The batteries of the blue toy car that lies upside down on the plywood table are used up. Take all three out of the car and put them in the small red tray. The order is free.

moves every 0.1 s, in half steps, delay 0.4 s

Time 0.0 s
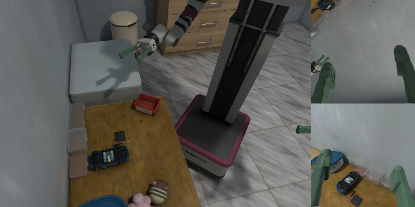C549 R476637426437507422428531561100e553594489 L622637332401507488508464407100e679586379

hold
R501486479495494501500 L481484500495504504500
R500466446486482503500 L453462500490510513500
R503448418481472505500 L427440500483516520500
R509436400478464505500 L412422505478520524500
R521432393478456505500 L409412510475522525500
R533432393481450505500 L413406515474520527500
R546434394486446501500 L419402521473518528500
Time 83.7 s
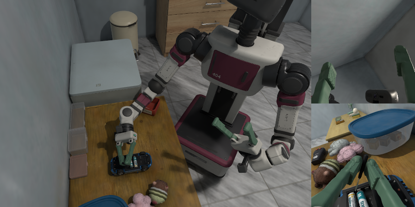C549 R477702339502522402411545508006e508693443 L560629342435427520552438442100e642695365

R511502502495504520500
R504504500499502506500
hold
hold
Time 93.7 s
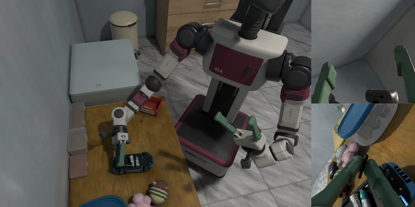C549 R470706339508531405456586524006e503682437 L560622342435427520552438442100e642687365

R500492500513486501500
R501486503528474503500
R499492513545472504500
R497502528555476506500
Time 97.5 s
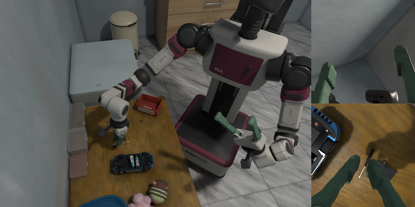C549 R464712371488598484443507582013e489671435 L560622342435427520552438442100e642687365

R532478468477442514500
R533482466477444514500
R532486468476448516500
R528490473478454517500
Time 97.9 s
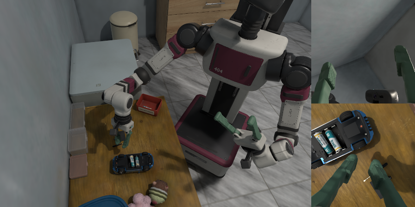C549 R470706364493593464412511547021e489671438 L560622342435427520552438442100e642687365

R524494477482462515500
R520498479485470512500
R517502484489480510500
R510502492495490504500
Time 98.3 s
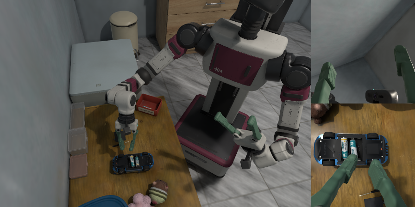C549 R477702356500585447400504506021e491673440 L560622342435427520552438442100e642687365

hold
hold
R500500500
R500504500498500499496
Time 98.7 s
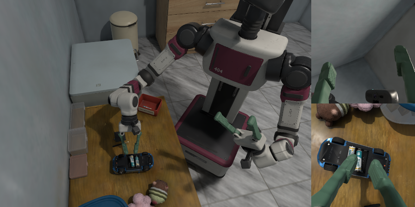C549 R481702352504580440401495487021e494676440 L560622342435427520552438442100e642687365

R500524500
R499544502500500500500
R497546501500500500506
R498536499
R500526500
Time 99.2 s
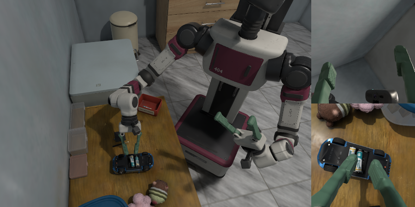C549 R481703352505580440401495486021e494676440 L560622342435427520552438442100e642687365

R500520500
R499514502
R499508502
hold
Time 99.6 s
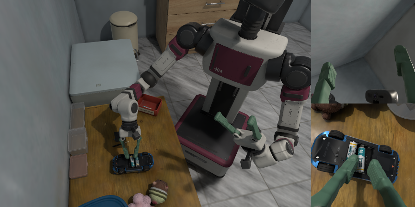C549 R481712352505580440401495486017e497679441 L560622342435427520552438442100e642687365

hold
R500502500500500500494
hold
hold
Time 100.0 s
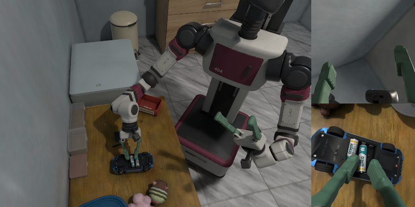C549 R481714352505579439401495486017e499680441 L560622342435427520552438442100e642687365

R500502500502500501504
hold
R501500498500500500500
R501498498
R500494500
R498490499
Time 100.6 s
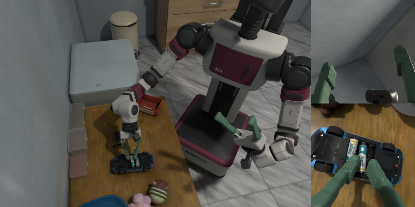C549 R481714352504580440401495486013e499680441 L560622342435427520552438442100e642687365

R500484500
R500478500
R500472500
R500470500
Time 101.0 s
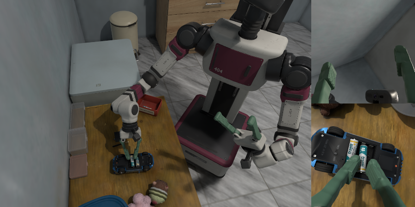C549 R481714352504580440401495486012e499680441 L560622342435427520552438442100e642687365

R500480500
hold
hold
hold
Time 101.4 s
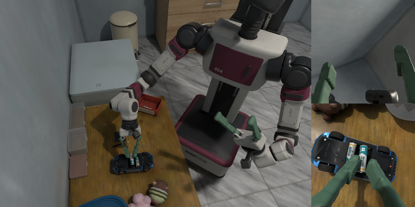C549 R481709352504580440401495486012e497678441 L560622342435427520552438442100e642687365

R507484527504490500500
R514470558510476504500
R521470585512466503500
R524480602515460502500
R526488610514456499500
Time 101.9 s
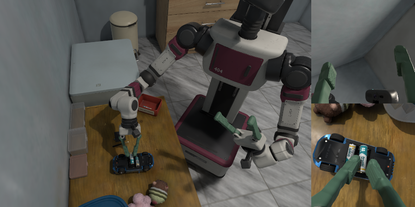C549 R481707352504580440401495486012e496677441 L560622342435427520552438442100e642687365

R527494613513454498500
R528498615510456495500
R528498615509456494500
R527500613506456490500
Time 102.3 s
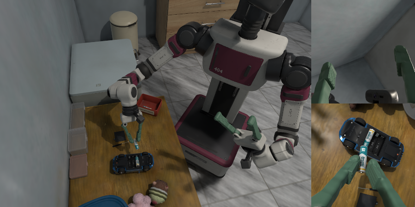C549 R485701369515585449407494464012e490673452 L560622342435427520552438442100e642687365

R527504613505456489500
R528506615501458487500
R529508614500460484500
R525512604500462484500
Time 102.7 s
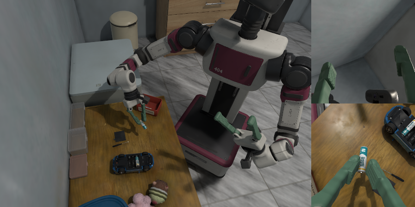C549 R491700394531587463424500435012e487664471 L560622342435427520552438442100e642687365

R521516595498466485500
R519522577498476487500
R515524556499486490500
R507516530500492496500
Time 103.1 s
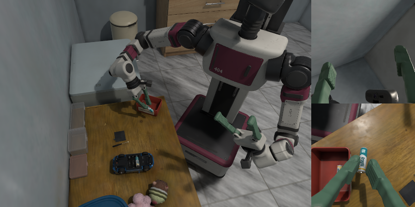C549 R497701418549584476447506415012e489653488 L560622342435427520552438442100e642687365

hold
hold
R500500500
R500504500
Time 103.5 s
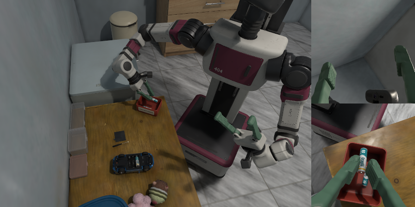C549 R501706435560578484465509407012e493649495 L560622342435427520552438442100e642687365

R500522500
R500542500
R500550500
R500548500
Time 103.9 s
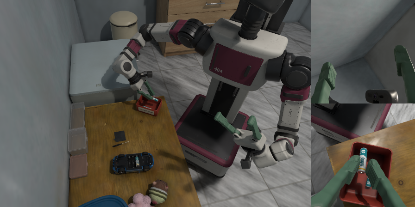C549 R501706436560578486466509406012e493649496 L560622342435427520552438442100e642687365

R500540500
R500532500
R500522500
R500514500502500501508
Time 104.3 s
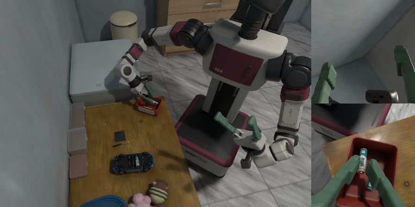C549 R501714436561578485466509406012e497656494 L560622342435427520552438442100e642687365

hold
hold
hold
hold
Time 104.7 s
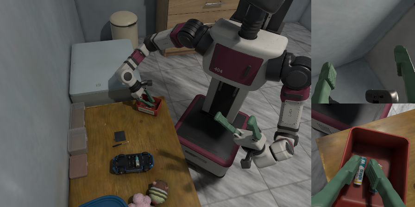C549 R501721436561578486466509406011e499662492 L560622342435427520552438442100e642687365

hold
hold
hold
hold
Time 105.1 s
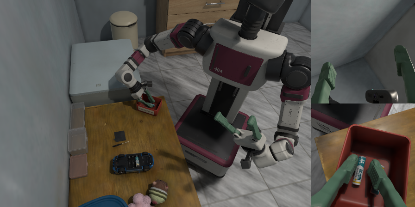C549 R501722436561578486466510406019e500663491 L560622342435427520552438442100e642687365

hold
hold
hold
R500468500
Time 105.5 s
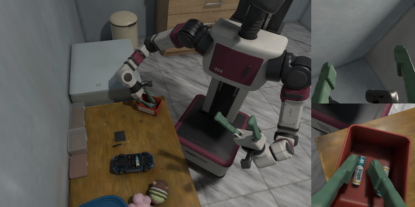C549 R501722436561578486466510406019e500663491 L560622342435427520552438442100e642687365

R499432497499502502500
R497416482499508502500
R495418459501518503500
R488440427501532503500
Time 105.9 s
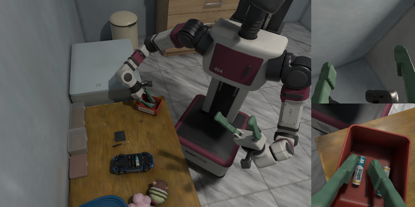C549 R501722436561578486466510406019e500663491 L560622342435427520552438442100e642687365

R484462399501542503500
R483478386500544500500
R483486386498542499500
R483492386498542496500
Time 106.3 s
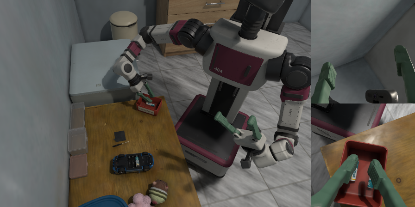C549 R501706432558580482460509409019e493650494 L560622342435427520552438442100e642687365

R481494385497540493500
R482496384497538493500
R482496384496538491500
R483498386495536490500
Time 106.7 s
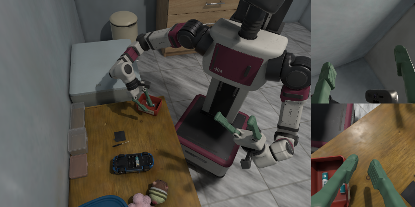C549 R497700409549580466434510426019e489658484 L560622342435427520552438442100e642687365

R483500386496534488500
R483504386497534486500
R483504389495532485500
R483506401494528487500
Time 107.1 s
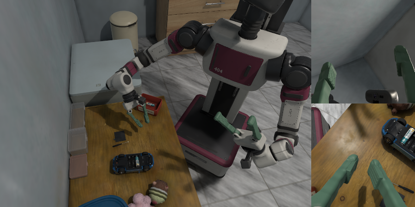C549 R493699384542577452416513447019e490669465 L560622342435427520552438442100e642687365

R485508413496524488500
R491510431498518492500
R494510449498510496500
R496508472498506499500
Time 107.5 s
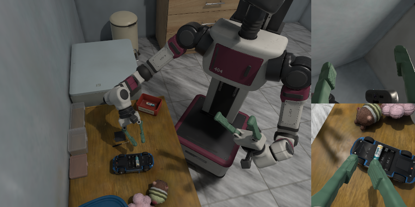C549 R489700360537571440408522468019e492675445 L560622342435427520552438442100e642687365

hold
hold
hold
R502522501
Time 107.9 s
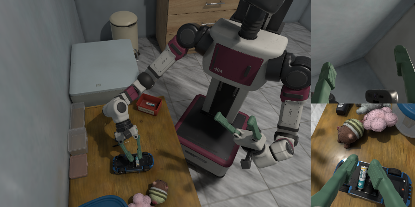C549 R486702344535567435406528480019e494674433 L560622342435427520552438442100e642687365

R506544501
R506546501
R506536501
R503526502
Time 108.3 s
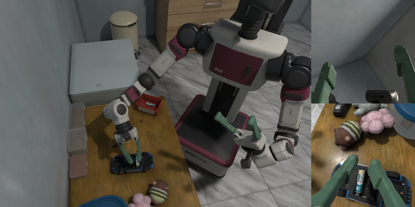C549 R486702343534567434406528481019e494675432 L560622342435427520552438442100e642687365

R503520502
R503514499
R500508500
R500504500
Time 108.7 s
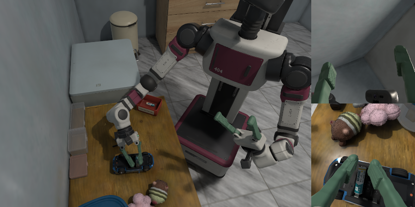C549 R487711343534567434406528481019e497677432 L560622342435427520552438442100e642687365

hold
R500500500500500500492
hold
R500500500
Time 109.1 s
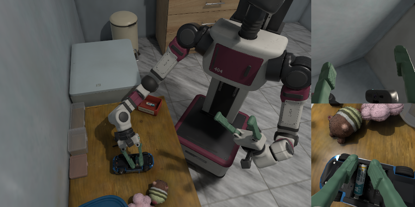C549 R488714343534567434406528481019e499678432 L560622342435427520552438442100e642687365

hold
hold
R500494500
R500488500
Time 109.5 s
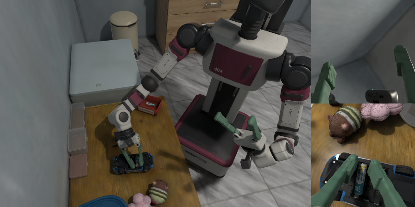C549 R488714344534567434406528481018e499678432 L560622342435427520552438442100e642687365

R500484500
R500478500
R500472500
R500470500
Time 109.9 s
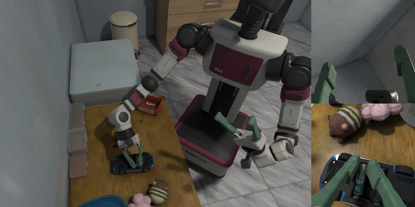C549 R488714343534567434406528481013e498678432 L560622342435427520552438442100e642687365

R500480500
hold
hold
R505484526499494509500
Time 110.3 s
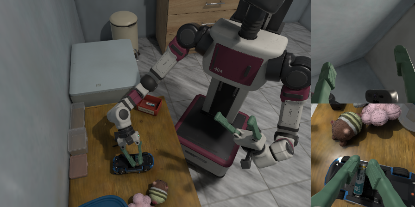C549 R488709344533567434406528481013e497677432 L560622342435427520552438442100e642687365

R511468558498486518500
R517470588499478525500
R519482603498472529500
R521490611501468529500
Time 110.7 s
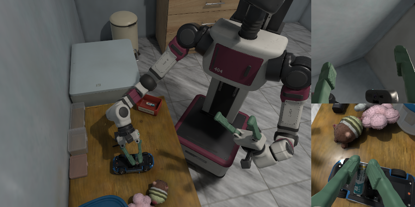C549 R488707344533567434406528481013e496677433 L560622342435427520552438442100e642687365

R522494614503464525500
R523498615504460524500
R523500615505458522500
R522502617506458518500
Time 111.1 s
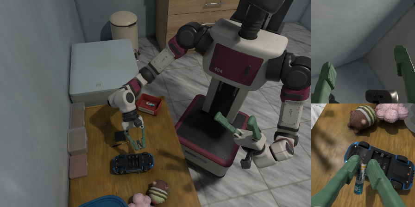C549 R491701361530572438406510467013e494677449 L560622342435427520552438442100e642687365

R522504617506456513500
R522508617508452510500
R523510615507450507500
R523512608506452501500
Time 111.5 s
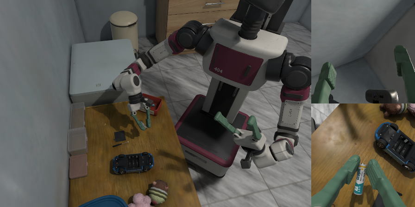C549 R496700386531580448418494443013e492670470 L560622342435427520552438442100e642687365

R521516600505456499500
R516524580505468499500
R511526558504480498500
R505516534
